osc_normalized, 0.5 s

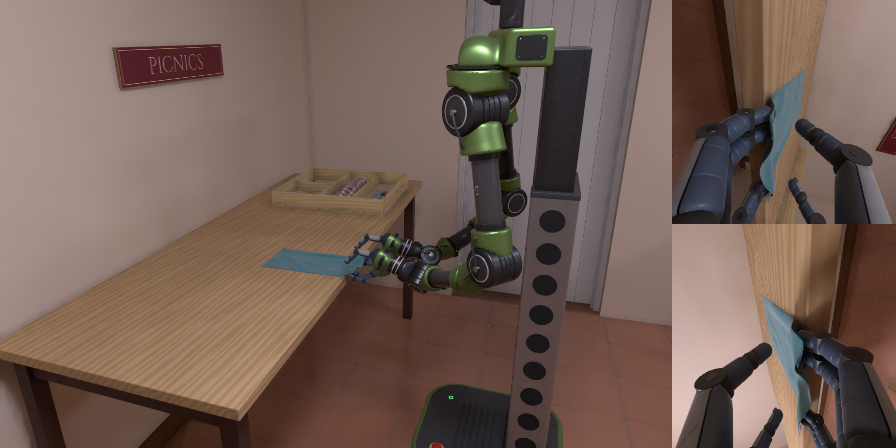R 473 -47 30, 95 10 -31, -30 -3 -95, 26, tips 0 -22 145, 12 21 146, -12 21 147. L 464 76 29, 95 -5 -31, 31 -1 95, 25, tips 0 21 146, 12 -20 146, -12 -20 146. Base. Camera -78 1477 726, 36 -87 -34, -93 -38 -3

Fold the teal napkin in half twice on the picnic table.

[0.000, 0.000, 0.000, 0.000, 0.000, 0.000, 0.84, 0.000, 0.057, 0.000, 0.000, -0.044, 0.000, 0.000, -0.062, 0.005, 0.000, 0.000, 0.000, 0.000, 0.000, 0.000, 0.84, 0.000, -0.059, -0.001, 0.000, 0.045, 0.002, 0.000, 0.046, -0.001, 0.000, 0.000, 0.000]
